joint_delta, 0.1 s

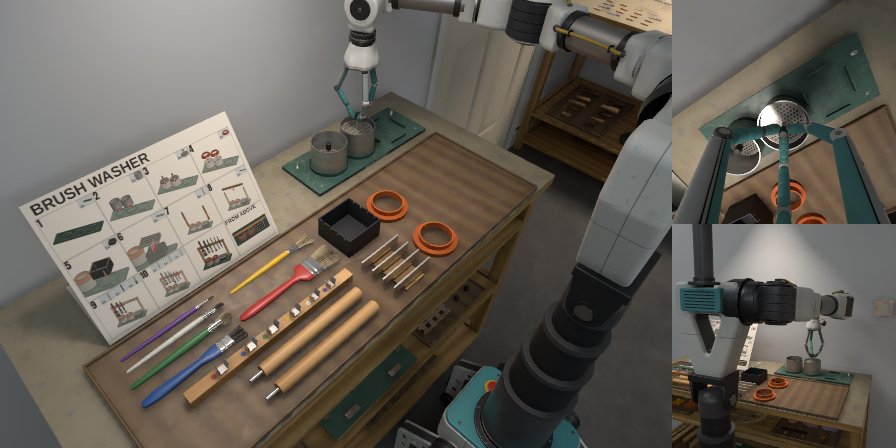R joints 86 22 -86 47 -95 88 -3, 705 -133 116, 0 0 -100, -88 -47 0, 8, tips 0 -12 199, 9 5 198, -8 5 199. Torso joints 385. Base. Camera -28 704 851, 48 -50 -72, -71 -71 2

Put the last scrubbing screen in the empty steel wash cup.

R494499499499498493500492t500511497i484492493m517490492 B500500500
